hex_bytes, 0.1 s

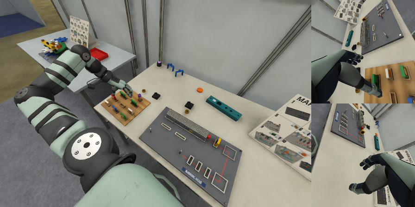R 543 472 -180, 0 100 0, -26 0 97, 51, tips 12 8 104, 20 71 105, 5 71 105, -8 34 56. L -191 472 437, 0 100 0, -100 0 9, 81, tips 13 10 103, 18 -89 104, 3 -89 105, -11 -90 102. Base. Head 40 52. Camera 654, 0 78 62, 100 0 0

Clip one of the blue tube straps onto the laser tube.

8038047FE8008008005DC8008008008008008008008008008008008007FC8088038008008000008008008008008008008008008008008008007BF973740800800
